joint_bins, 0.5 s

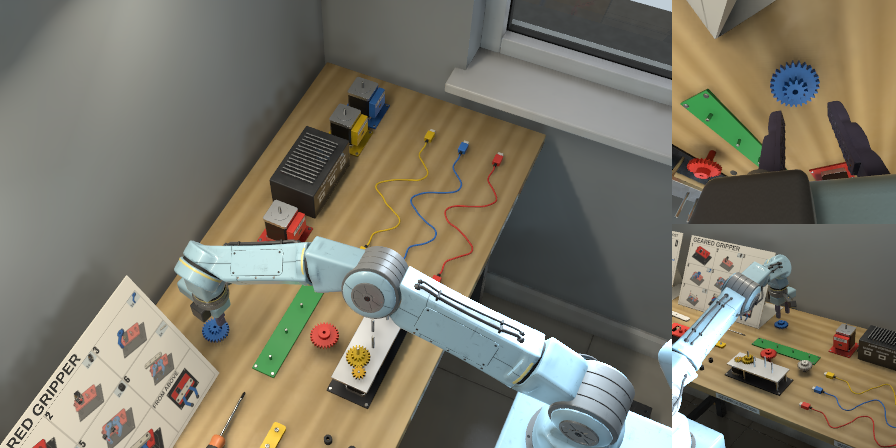R joints 2 70 26 41 -51 87 -87, 765 68 71, 0 -1 -100, 97 -22 0, 39. Torso joints 486. Camera 119 715 1603, 29 -51 -81, -89 -45 -4

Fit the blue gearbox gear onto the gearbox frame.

127 133 129 131 130 117 135 137 128
